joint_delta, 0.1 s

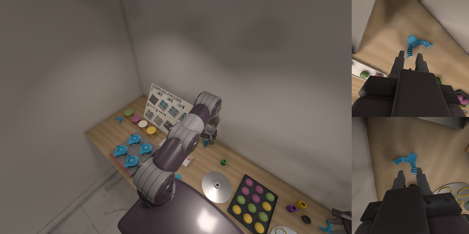R joints 35 82 -3 56 0 45 33, 501 -497 56, 0 0 -100, -93 -37 0, 30. L joints 3 75 -11 92 0 24 25, 515 210 51, 0 0 -100, 46 -89 0, 30. Torso joints 805. Base. Camera 3 49 878, 50 42 -76, 65 -76 0

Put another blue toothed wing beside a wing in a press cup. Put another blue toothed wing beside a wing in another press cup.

R503506512509500473496500 L499529507478508483488500 B500500500
